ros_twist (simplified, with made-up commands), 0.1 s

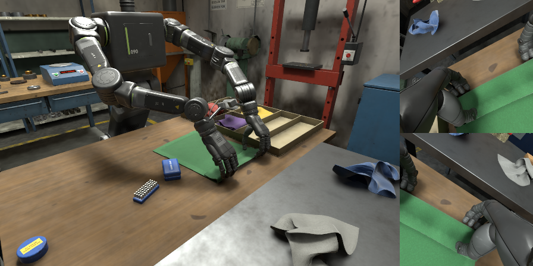R 631 -82 833, -14 17 -98, 99 0 -14, 42, tips 15 18 124, 21 75 125, 4 75 125, -13 76 122, -28 78 109. L 635 81 831, -13 -17 -98, -99 0 14, 41, tips 15 -19 124, 21 -75 125, 4 -75 126, -13 -76 122, -28 -78 109. Base. Camera 1051 -616 1272, -64 64 -42, 71 70 -2

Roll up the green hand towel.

right_twist: {linear: {x: 0.006, y: -0.002, z: -0.033}, angular: {x: -0.02, y: -0.11, z: -0.01}}
right_gripper: {position: 0.042}
right_thumb: {thumb_x: 0.000, thumb_y: 0.000, thumb_z: 0.000}
right_index: {index_x: 0.000, index_y: 0.000, index_z: 0.000}
right_middle: {middle_x: 0.000, middle_y: 0.000, middle_z: 0.000}
right_ring: {ring_x: 0.000, ring_y: 0.000, ring_z: 0.000}
right_little: {little_x: 0.000, little_y: 0.000, little_z: 0.000}
left_twist: {linear: {x: -0.001, y: 0.006, z: -0.037}, angular: {x: 0.06, y: -0.19, z: 0.01}}
left_gripper: {position: 0.041}
left_thumb: {thumb_x: 0.000, thumb_y: 0.000, thumb_z: 0.000}
left_index: {index_x: 0.000, index_y: 0.000, index_z: 0.000}
left_middle: {middle_x: 0.000, middle_y: 0.000, middle_z: 0.000}
left_ring: {ring_x: 0.000, ring_y: 0.000, ring_z: 0.000}
left_little: {little_x: 0.000, little_y: 0.000, little_z: 0.000}
cmd_vel: {linear: {x: 0.000, y: 0.000}, angular: {z: 0.00}}
